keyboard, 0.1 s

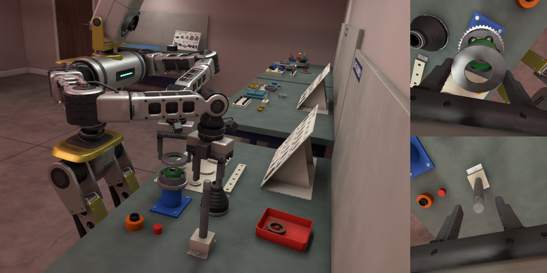R 34 414 776, 0 100 0, 87 0 -49, 56. L -68 455 997, 0 100 1, -100 0 10, 84. Base. Camera 632, 2 35 94, 100 -7 0

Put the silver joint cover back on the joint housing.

L> a1 f7 s1 e1 x10
